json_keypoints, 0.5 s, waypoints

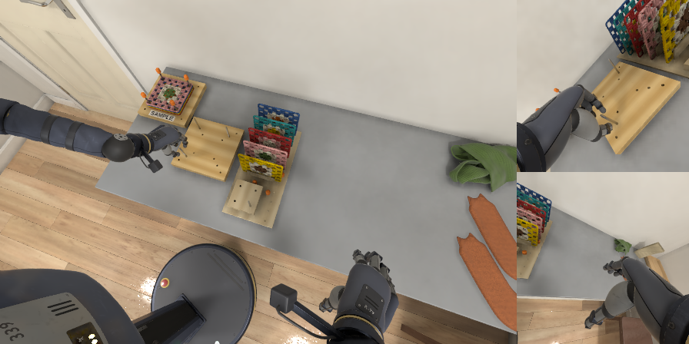R 432 -263 307, 0 0 -100, 100 0 0, 96, tips 15 -12 123, 21 106 124, 4 106 125, -13 107 122, -28 104 102. L 432 322 85, 8 -1 -100, -99 -10 -8, 12, tips 15 -28 125, 15 -66 126, 7 -43 70, -10 -40 65, -21 -39 59. Base. Camera 368 -139 794, 23 27 -93, 67 -74 -5
{"right": {"points": [431.6, -263.4, 427.4, 373.5, -263.3, 307.4, 489.5, -263.4, 307.3], "thumb": [15.0, -11.9, 123.1], "index": [21.1, 105.6, 124.2], "middle": [4.0, 106.2, 125.3], "ring": [-12.5, 106.7, 121.6], "little": [-28.2, 104.3, 102.2]}, "left": {"points": [422.3, 322.6, 204.4, 416.1, 320.4, 83.6, 447.5, 323.4, 86.1], "thumb": [14.8, -28.1, 124.7], "index": [15.0, -66.0, 125.6], "middle": [6.7, -43.4, 70.5], "ring": [-9.7, -40.0, 64.7], "little": [-21.4, -39.0, 58.6]}, "base": [0.0, 0.0, 0.000]}

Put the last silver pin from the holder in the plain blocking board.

{"right": {"points": [431.6, -263.5, 427.4, 373.6, -263.5, 307.4, 489.6, -263.5, 307.3]}, "left": {"points": [422.9, 321.2, 227.3, 416.7, 319.0, 106.5, 448.2, 322.1, 109.0], "thumb": [14.9, -27.8, 124.8], "index": [14.7, -66.2, 125.1], "middle": [6.2, -43.3, 73.1], "ring": [-9.8, -40.1, 65.2], "little": [-21.2, -38.9, 59.8]}, "base": [0.1, 0.0, 0.000]}
